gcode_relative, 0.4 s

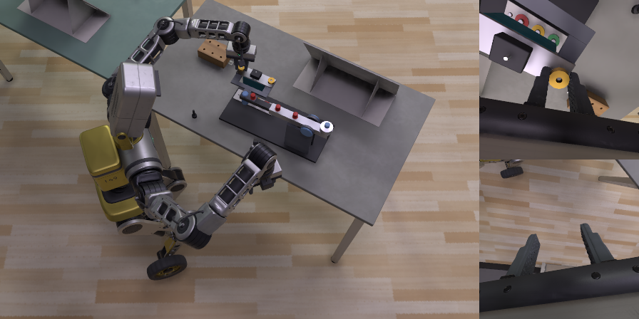R 379 -360 430, 0 0 -100, 100 0 0, 59. L 540 227 236, 0 0 -100, -84 54 0, 26. Base. Camera 117 -895 1826, 15 42 -90, 93 -36 -1

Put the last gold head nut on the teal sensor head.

T2 G91 G1 X0.0 Y0.0 Z0.0 A0.1 B-0.1 C-47.7 S16.3
